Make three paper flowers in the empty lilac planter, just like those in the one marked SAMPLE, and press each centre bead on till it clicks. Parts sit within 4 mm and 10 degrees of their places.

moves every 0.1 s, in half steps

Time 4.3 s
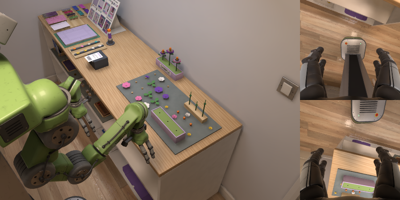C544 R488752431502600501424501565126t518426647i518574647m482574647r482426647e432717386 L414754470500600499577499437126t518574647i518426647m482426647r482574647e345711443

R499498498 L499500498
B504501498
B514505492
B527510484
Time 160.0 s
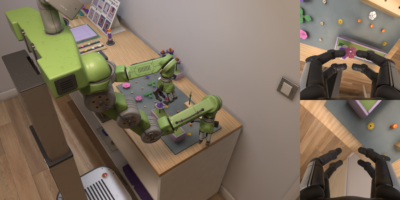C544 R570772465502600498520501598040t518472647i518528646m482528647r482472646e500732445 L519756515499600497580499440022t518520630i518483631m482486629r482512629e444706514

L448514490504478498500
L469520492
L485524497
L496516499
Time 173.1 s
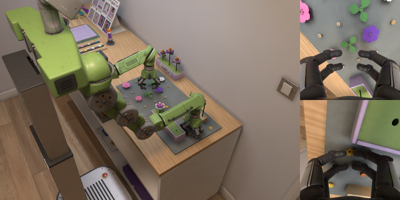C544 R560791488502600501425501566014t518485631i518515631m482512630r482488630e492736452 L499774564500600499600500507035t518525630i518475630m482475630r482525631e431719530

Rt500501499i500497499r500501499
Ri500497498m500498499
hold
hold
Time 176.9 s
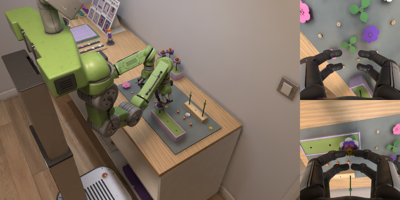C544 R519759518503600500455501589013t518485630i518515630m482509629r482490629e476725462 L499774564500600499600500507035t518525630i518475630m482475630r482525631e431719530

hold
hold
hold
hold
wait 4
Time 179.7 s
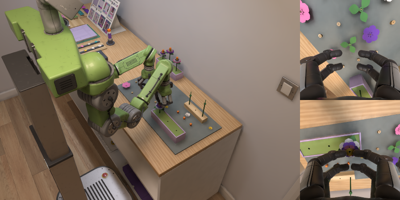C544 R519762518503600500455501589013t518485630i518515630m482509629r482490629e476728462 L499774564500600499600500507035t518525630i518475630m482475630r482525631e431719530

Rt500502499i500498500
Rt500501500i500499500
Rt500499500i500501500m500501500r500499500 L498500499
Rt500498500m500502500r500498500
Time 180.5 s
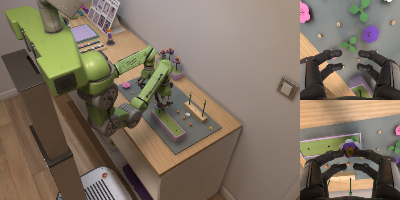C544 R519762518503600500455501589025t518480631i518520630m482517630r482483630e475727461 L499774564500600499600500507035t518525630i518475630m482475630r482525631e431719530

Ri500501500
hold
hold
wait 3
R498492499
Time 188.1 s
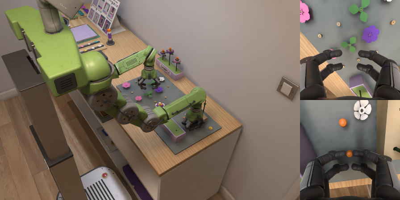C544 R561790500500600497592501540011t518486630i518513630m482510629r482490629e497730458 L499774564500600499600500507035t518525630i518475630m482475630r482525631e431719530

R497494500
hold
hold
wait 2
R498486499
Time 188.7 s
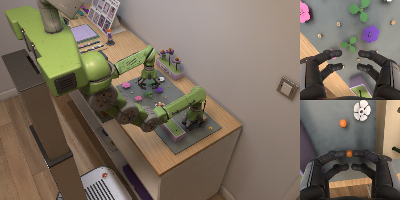C544 R561789500500600497592501540011t518486630i518513630m482510629r482490629e497730459 L499774564500600499600500507035t518525630i518475630m482475630r482525631e431719530

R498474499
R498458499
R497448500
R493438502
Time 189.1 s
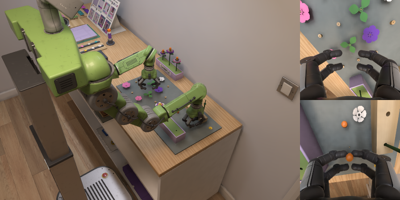C544 R561782500500600497592501540007t518488629i518511629m482510629r482490629e497729459 L499774564500600499600500507035t518525630i518475630m482475630r482525631e431719530

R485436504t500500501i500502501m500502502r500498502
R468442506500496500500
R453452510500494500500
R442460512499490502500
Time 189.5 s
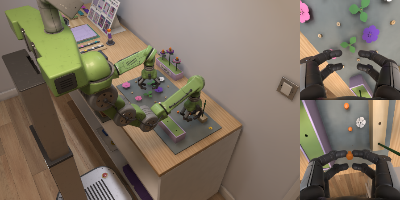C544 R555771501501600498591500542009t518488630i518512630m482512631r482488630e494730459 L499774564500600499600500507035t518525630i518475630m482475630r482525631e431719530

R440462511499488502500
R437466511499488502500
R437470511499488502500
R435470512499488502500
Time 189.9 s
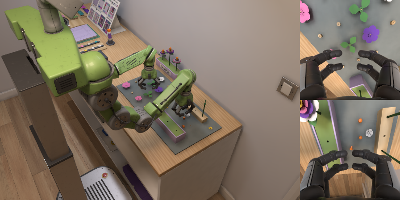C544 R545764503501600498588500548009t518488630i518512630m482512631r482488631e488731459 L499774564500600499600500507035t518525630i518475630m482475630r482525631e431719530

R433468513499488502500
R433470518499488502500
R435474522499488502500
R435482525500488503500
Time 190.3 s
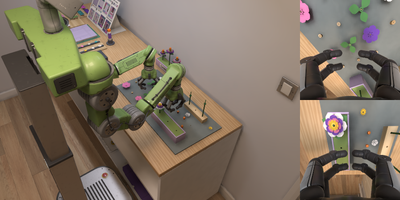C544 R530758507502600497583500556009t518488630i518512630m482512631r482488631e479725457 L499774564500600499600500507035t518525630i518475630m482475630r482525631e431719530

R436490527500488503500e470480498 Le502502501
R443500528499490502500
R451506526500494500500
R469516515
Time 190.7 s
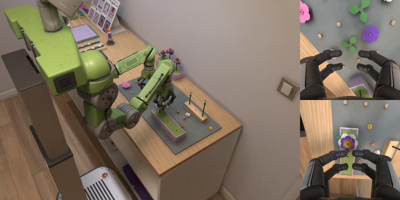C544 R518757513501600497579501562009t518488630i518512630m482512631r482488631e474723457 L499774564500600499600500507035t518525630i518475630m482475630r482525631e431719530

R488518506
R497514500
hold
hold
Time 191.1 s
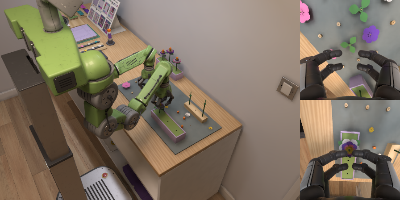C544 R517760514501600498579501562009t518488630i518512630m482512631r482488631e473725457 L499774564500600499600500507035t518525630i518475630m482475630r482525631e431719530

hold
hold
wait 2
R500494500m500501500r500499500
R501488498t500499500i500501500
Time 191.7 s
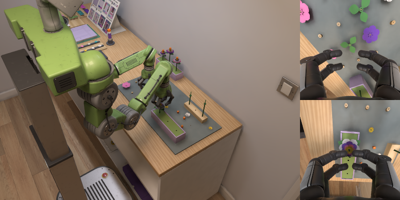C544 R517759514501600498579501562009t518487630i518512630m482513631r482488631e473725457 L499774564500600499600500507035t518525630i518475630m482475630r482525631e431719530

R505484496500498500500r500499500
R512484494500494500500m500501500r500499500e506478502 Le502502501
R519490494500482500500
R526496494500468500500t500499500i500501500m500501500r500499500
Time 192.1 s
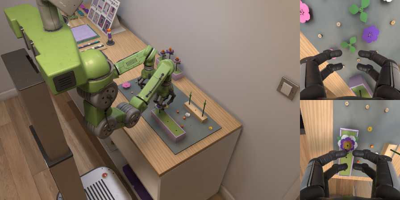C544 R520757513501600498573501568011t518487630i518513630m482514631r482487631e474722457 L499774564500600499600500507035t518525630i518475630m482475630r482525631e431719530

R531500495500460500500
R532498496500460500500i500501500m500501500r500499500
R531498495500460500500
R531500495501460498500t500499500i500501500m500501500r500499500
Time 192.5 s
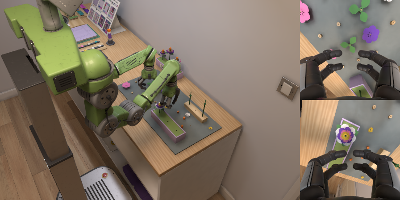C544 R527757512501600498550501586013t518486630i518514630m482514631r482486631e478720459 L499774564500600499600500507035t518525630i518475630m482475630r482525631e431719530

R531502495501460498500
R531500495500460500500t500499500i500501500m500501500r500499500
R529500494500460500500
R531500495501460498500m500501500r500499500
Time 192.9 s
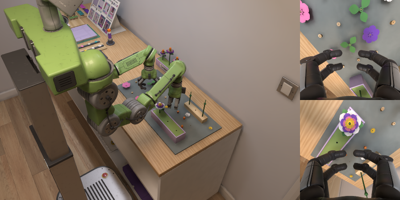C544 R534758511501600498524501597014t518485630i518515630m482515631r482485631e482718460 L499774564500600499600500507035t518525630i518475630m482475630r482525631e431719530

R529502494501460498500t500499500i500501500
R529500494501460498500
R529502494500460500500i500501500
R529504494500460500500t500499500i500501500m500501499r500499499
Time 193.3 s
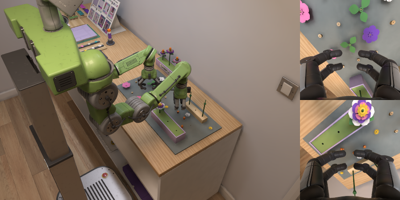C544 R541759510502600499495501600016t518484630i518516630m482516631r482484631e485716461 L499774564500600499600500507035t518525630i518475630m482475630r482525631e431719530

R527506493500460500500
R527510493501460498500t500499500i500501500m500501500r500498500
R525514493501460498500
R520518493501460498500t500499500i500501500m500501500
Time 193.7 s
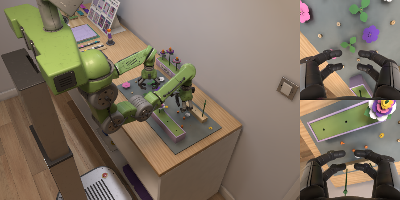C544 R547761508502600500466501594018t518483630i518517631m482517631r482483630e489715461 L499774564500600499600500507035t518525630i518475630m482475630r482525631e431719530

R515522489500460500500m500501500
R511524488501460498500i500501500m500501500r500499500
R508526489501460498500m500501500
R505528489500460497500t500499500i500501500m500501500
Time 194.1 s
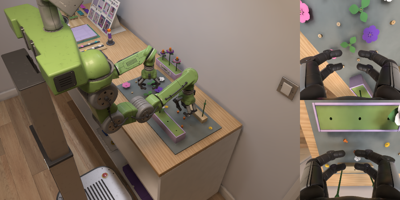C544 R550766506502600501444500583019t518482630i518518631m482518631r482482631e490716460 L499774564500600499600500507035t518525630i518475630m482475630r482525631e431719530

R505526489498460499500
R504528488500462500500t500498501i500501500m500501500r500499500
R503528490500474500500
R503530490500484500500t500499500i500501500m500501500r500499500
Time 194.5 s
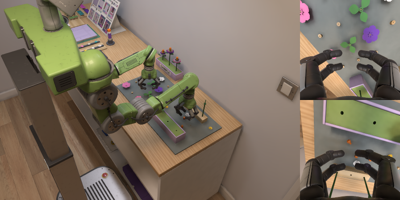C544 R552773504502600501424501565022t518481631i518519631m482519631r482481631e490717459 L499774564500600499600500507035t518525630i518475630m482475630r482525631e431719530

R501528491
R499530492i500501500m500501500r500499500
R496530495
R495530496t500499500i500501500m500501500r500499500
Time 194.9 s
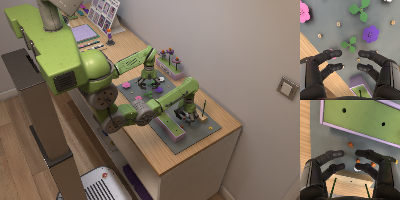C544 R552779503502600501423501564023t518480630i518520631m482520631r482480631e490719459 L499774564500600499600500507035t518525630i518475630m482475630r482525631e431719530

R497526498501500498500
R498524496t500499500i500501500m500501500r500499500
R498520496
R497516498
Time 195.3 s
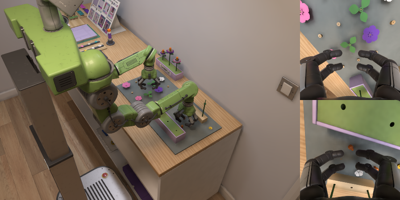C544 R552785503502600501423501564025t518480630i518521631m482521631r482479631e489721458 L499774564500600499600500507035t518525630i518475630m482475630r482525631e431719530

hold
hold
hold
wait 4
R496506499500496500500
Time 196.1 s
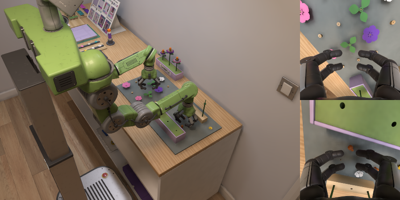C544 R552785503502600501423501564025t518479630i518521631m482521631r482479631e489722458 L499774564500600499600500507035t518525630i518475630m482475630r482525631e431719530

R493514500500492500500i500499500m500499500r500501500
R491522499500488500500
R493524500500488500500
R496522499500492500500t500501500
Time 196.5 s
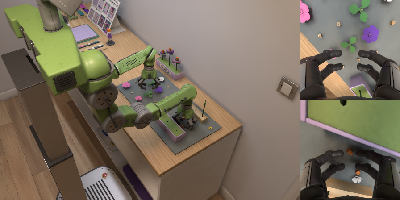C544 R550790503502600501418501557025t518479630i518520631m482520631r482480631e488723458 L499774564500600499600500507035t518525630i518475630m482475630r482525631e431719530

R498518499
R500510500
R500506500
R498502499
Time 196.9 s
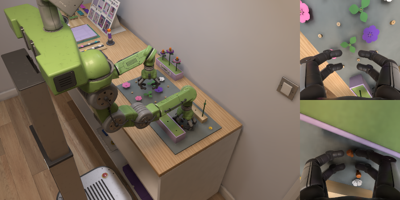C544 R551792503502600501418501557024t518480630i518520631m482520631r482481630e489723458 L499774564500600499600500507035t518525630i518475630m482475630r482525631e431719530

hold
hold
hold
hold
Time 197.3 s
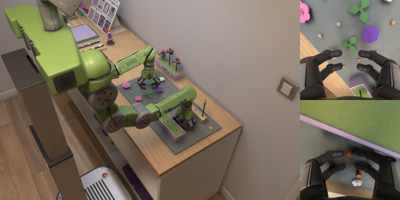C544 R551792503502600501418501557024t518480630i518520631m482520631r482481630e489723458 L499774564500600499600500507035t518525630i518475630m482475630r482525631e431719530

Rr500499501
hold
hold
Rt500505500i500495500m500495500r500504500
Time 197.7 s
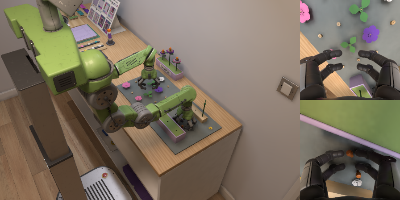C544 R551792503502600501418501557023t518480630i518520631m482520631r482480630e489723458 L499774564500600499600500507035t518525630i518475630m482475630r482525631e431719530

hold
Ri500495500m500495500r500505500
Rt500503500i500495500m500495500r500505500
Ri500495500m500495500r500505500
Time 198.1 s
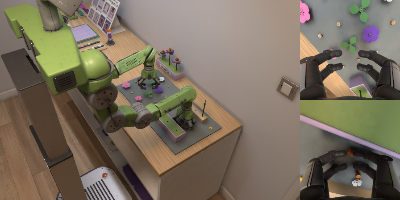C544 R551792503502600501418501557012t518486630i518514631m482514631r482486630e489723458 L499774564500600499600500507035t518525630i518475630m482475630r482525631e431719530

Rt500503500i500495500m500495500r500505500
Rt500498500i500500499m500495500r500505500
Ri500500499m500495500r500505500
Rm500495500r500505500
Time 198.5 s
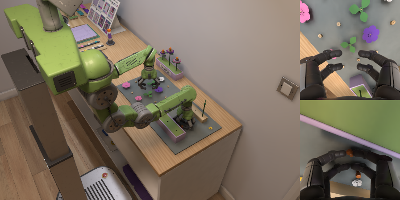C544 R551792503502600501418501557013t518485630i518514630m482508631r482492630e489723458 L499774564500600499600500507035t518525630i518475630m482475630r482525631e431719530

Rm500495500r500505500
Rt500503499i500497499m500498499r500502499
Rt500506498i500494498m500495497r500504497
R498498499r500504497
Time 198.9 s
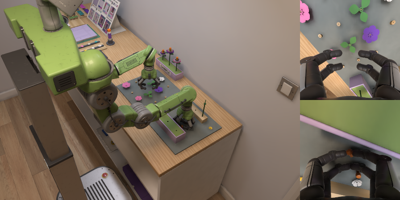C544 R551792503502600501418501557010t518487630i518512630m482506630r482494630e489723458 L499774564500600499600500507035t518525630i518475630m482475630r482525631e431719530

R498494499i500494498
R498490499r500504498
R497490498i500494497
Rt500503499i500495497
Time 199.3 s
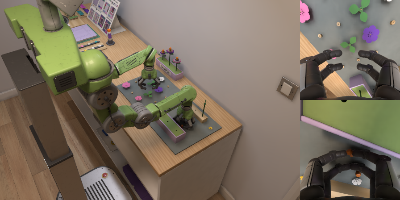C544 R550791503502600501418501557009t518487630i518512630m482506630r482494630e488723458 L499774564500600499600500507035t518525630i518475630m482475630r482525631e431719530

Rt500502499i500496498m500498499r500502499
R500498500
hold
hold
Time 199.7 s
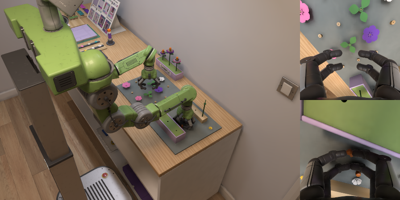C544 R551791503502600501418501557010t518486631i518512630m482506630r482493630e489723458 L499774564500600499600500507035t518525630i518475630m482475630r482525631e431719530

hold
R498492499
R498484499501504498500
R498474499501514498500
R497468498502522497500
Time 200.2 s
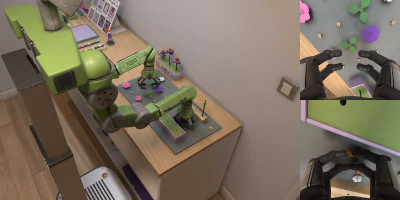C544 R551788503503600502420501560010t518486631i518512630m482506630r482493630e488723457 L499774564500600499600500507035t518525630i518475630m482475630r482525631e431719530

R497462498502526497500
R497460498502528497500
R494458495502528497500
R489458495502528497500
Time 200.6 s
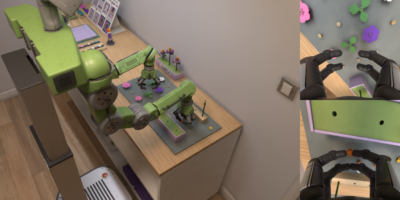C544 R550780502506600503433502575010t518486631i518512630m482506630r482493630e486723456 L499774564500600499600500507035t518525630i518475630m482475630r482525631e431719530

R481466489502528497500
R475476484504528498500
R468486479503522500500t500503499m500497498r500503498
R464494479500514500500i500495498m500496498r500504498
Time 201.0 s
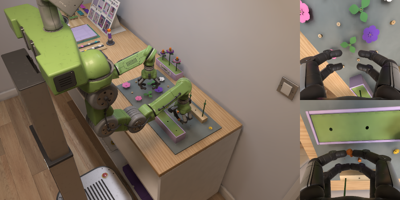C544 R545775499508600504449501586010t518486631i518512630m482506630r482494630e481725452 L499774564500600499600500507035t518525630i518475630m482475630r482525631e431719530

R464498479500506500500
R465502477t500504498i500494497m500495498
R474508481
R482518487
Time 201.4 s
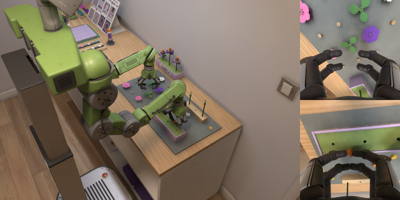C544 R539776495509600504451501587009t518487631i518512631m482506630r482494630e474727448 L499774564500600499600500507035t518525630i518475630m482475630r482525631e431719530

R491520496t500503498i500495497m500497498
R496518499t500502499i500496498m500498499r500502499
R499510502
hold
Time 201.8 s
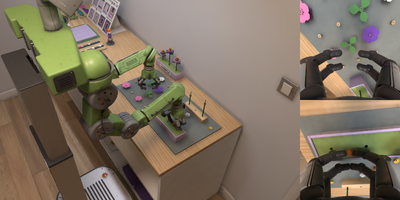C544 R538779495508600504451501587010t518487631i518512630m482506630r482493630e474728447 L499774564500600499600500507035t518525630i518475630m482475630r482525631e431719530

hold
hold
hold
Rt500502499i500497499m500498499r500502499
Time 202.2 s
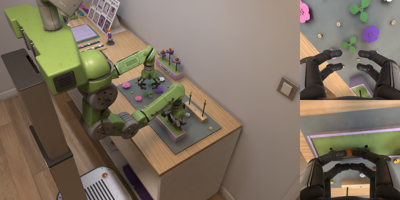C544 R538779495508600504451501587010t518487631i518512630m482506630r482493630e474728447 L499774564500600499600500507035t518525630i518475630m482475630r482525631e431719530

Rt500501500i500499500m500499500r500501500
Rt500499500i500501500m500501500r500499500
Rt500498500r500499500
Rt500498500i500502500m500502500r500498500
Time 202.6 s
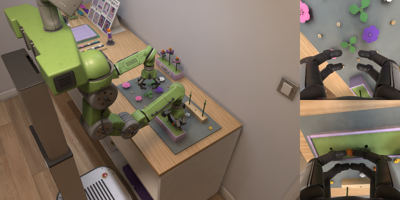C544 R538779495508600504451501587012t518485631i518513631m482507631r482492631e474728447 L499774564500600499600500507035t518525630i518475630m482475630r482525631e431719530

Rt500497500i500503500m500503500r500497500
Rt500494500i500506500m500508500r500493500
Rt500491501i500507500m500512500r500489500
Rt500492501
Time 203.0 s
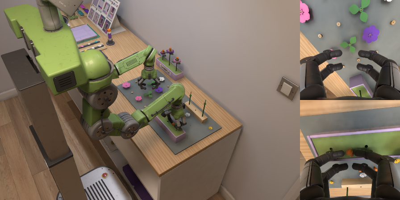C544 R538779495508600504451501587023t518479631i518519631m482514631r482486631e474728447 L499774564500600499600500507035t518525630i518475630m482475630r482525631e431719530

Rt500494501r500494500
Ri500500499
Rt500498500i500499500
Rt501500500
hold
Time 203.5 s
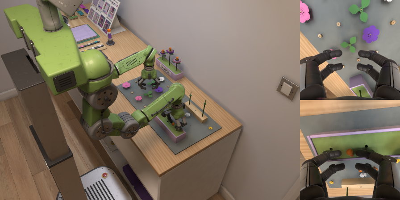C544 R538779495508600504451501587030t519475631i518520631m482520631r482480631e474728447 L499774564500600499600500507035t518525630i518475630m482475630r482525631e431719530

Rt500502500
Rt500502500
Rt499502500
Rt500502500
Rt500502500
R498498499t500502500 L500496497
R500486497 L503488492
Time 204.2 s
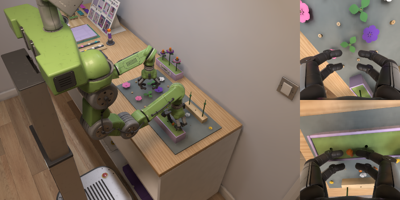C544 R538779495508600504451501587026t519478631i518520631m482520631r482480631e474728447 L499774564500600499600500507035t518525630i518475630m482475630r482525631e431719530

R500470497t500501500 L507478483t500499500i500501500
R500450497 L510464475
R502438494500502500500 L514454468501500498500
R512436477500508500500 L520442463509506494500
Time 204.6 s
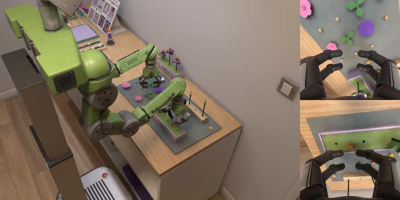C544 R538769494509600504452501588025t519479631i518520631m482520631r482480631e474725447 L502766559501600500600499507033t518524630i518476630m482475630r482525631e432717528

R522446456500516503500 L523438455518512489500r500499500
R530468438499520504500 L525438452525516486500m500501500
R536486430499522504500 L524444446527518487500
R539496427499522502500 L526456440527518487500
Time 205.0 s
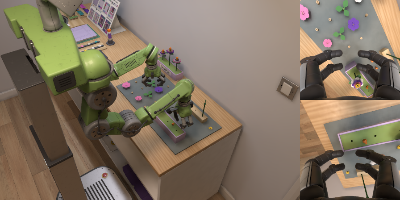C544 R545763481507600503465499594025t519479631i518520631m482520631r482480631e477722445 L508754549512598517599489494033t518524630i518476630m482476630r482524630e430716521

R537496428499522502500 L528468434528518488500
R537496428499522502500 L531480431529518487500t500498499i500503499m500503499r500496499
R539496427499522502500 L532488429528518488500t500501500i500500501m500500501r500499500
R539496427499522502500 L531494426530518490500t500500501i500500501
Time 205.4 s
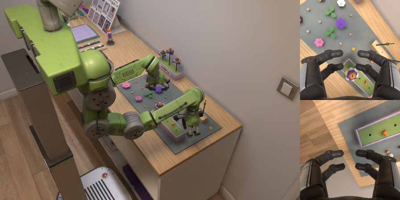C544 R553763466506600502480499598025t519479631i518520631m482520631r482480631e481722442 L515751536523591534596484479032t518524630i518477630m482477630r482522630e428718513

R537496428499522502500e523486485 L531496424530516490500m500500501
R536498427499522502500 L531496424530516490500t500499500i500501500
R535498424499522502500 L530496425531516491500
R535498424497522500500 L529496427533516492500
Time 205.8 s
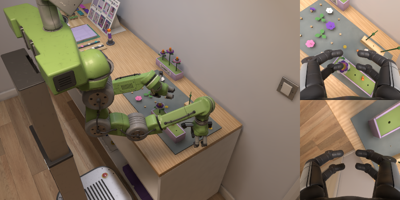C544 R561763451504600501496499600025t519479631i518520631m482520631r482480631e486719438 L522750521533580551592484465031t518523631i518477631m482477631r482523630e429719505

R537494425497522500500 L530494428532514494500m500501499
R537494428497522500500 L530500428532514494500t500499500
R536494427499522502500 L530508428532514494500
R534496426499520502500 L527522433532514494500
